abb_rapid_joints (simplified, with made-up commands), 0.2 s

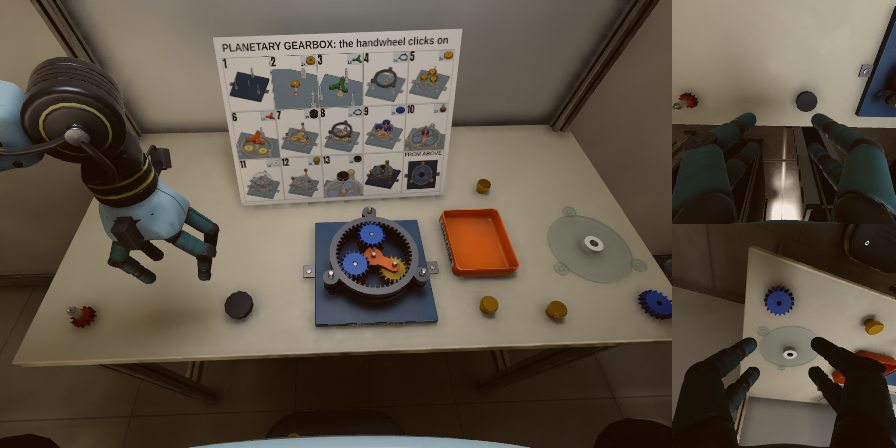R joints 91 122 -94 113 -81 68 61, 323 -534 112, 36 11 -93, -31 95 0, 55, tips 18 -36 131, 19 36 131, -19 36 131, -19 -36 131. L joints 116 64 -111 131 -73 87 -24, 333 203 147, -12 -2 -99, 3 -100 1, 57, tips 19 36 131, 19 -37 132, -19 -36 131, -19 36 131. Torso joints 699. Base. Head -1 56. Camera 123 -2 537, 56 -1 -83, -2 -100 0
T_ROB_R: MoveAbsJ [90.9,122.3,-94.1,113.2,-81.2,67.5,60.6], v10, fine, tool0;
T_ROB_R: g_MoveTo 55.3;
T_ROB_R: Set_thumb [18.5,-35.8,131.2];
T_ROB_R: Set_index [18.6,35.7,131.0];
T_ROB_R: Set_middle [-18.6,35.8,131.1];
T_ROB_R: Set_ring [-18.6,-35.9,131.1];
T_ROB_L: MoveAbsJ [115.6,64.0,-110.9,131.4,-73.5,86.6,-23.8], v10, fine, tool0;
T_ROB_L: g_MoveTo 56.7;
T_ROB_L: Set_thumb [18.6,36.0,131.0];
T_ROB_L: Set_index [18.6,-36.9,131.7];
T_ROB_L: Set_middle [-18.6,-35.8,131.2];
T_ROB_L: Set_ring [-18.6,36.0,131.0];
Set_torso [698.7];
Set_base [0.0,0.0,0.0];
Set_head [-1.3,55.6];

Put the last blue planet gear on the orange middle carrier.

T_ROB_R: MoveAbsJ [88.8,123.0,-94.6,115.8,-89.0,62.8,82.0], v60, fine, tool0;
T_ROB_R: g_MoveTo 55.7;
T_ROB_R: Set_thumb [18.5,-36.0,131.2];
T_ROB_R: Set_index [18.6,36.0,131.0];
T_ROB_R: Set_middle [-18.6,36.0,131.1];
T_ROB_R: Set_ring [-18.6,-36.1,131.1];
T_ROB_L: MoveAbsJ [119.1,86.4,-111.6,138.3,-80.8,95.5,-36.2], v500, fine, tool0;
T_ROB_L: g_MoveTo 55.9;
T_ROB_L: Set_thumb [18.6,36.6,131.0];
T_ROB_L: Set_index [18.6,-35.9,130.7];
T_ROB_L: Set_middle [-18.6,-35.7,131.3];
T_ROB_L: Set_ring [-18.6,35.7,131.4];
Set_base [0.1,0.1,0.0];
